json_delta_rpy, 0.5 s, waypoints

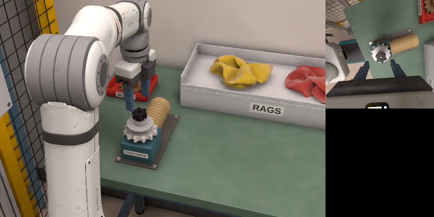R 509 132 1041, 0 1 -100, 100 -6 0, 62. Camera -199 -291 1612, 72 36 -59, 44 -90 -2

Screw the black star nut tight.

{"arm": {"position": {"x": -45.2, "y": -14.3, "z": 46.4}, "rotation": {"roll": -0.4, "pitch": -0.3, "yaw": 57.8}}}
